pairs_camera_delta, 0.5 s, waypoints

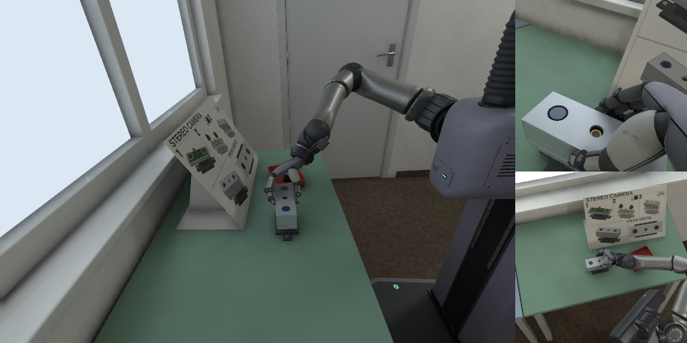R 69 73 633, 4 99 -15, -100 5 7, 42, tips 13 11 105, 18 65 105, 4 65 105, -10 65 102. Base. Camera 458, -10 -87 -49

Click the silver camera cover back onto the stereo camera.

position x=+2 y=+5 z=+3 rotation rx=+0.3 ry=+0.3 rz=-0.5 grip=-15 thumb thumb_x=+4 thumb_y=+43 thumb_z=-16 index index_x=-1 index_y=-25 index_z=-7 middle middle_x=-1 middle_y=-14 middle_z=-4 ring ring_x=+0 ring_y=-6 ring_z=-1 | base forward=+0 left=+0 turn_left=+0.0
